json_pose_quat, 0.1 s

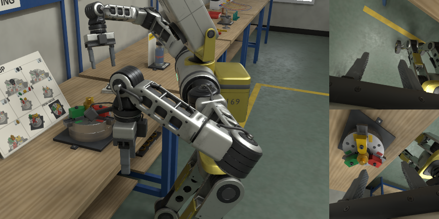R 389 -199 263, -14 31 -94, -90 -43 0, 69. L 260 420 222, 0 0 -100, -13 -99 0, 62. Base. Camera 210 1190 725, -4 -90 -43, -100 4 2
{"right": {"position": [0.389, -0.199, 0.263], "rotation": [0.093, -0.832, 0.527, 0.146], "gripper": 0.069}, "left": {"position": [0.260, 0.420, 0.222], "rotation": [0.000, -0.998, 0.067, -0.001], "gripper": 0.062}, "base": [0.000, 0.000, 0.000]}

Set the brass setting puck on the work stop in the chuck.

{"done": true}
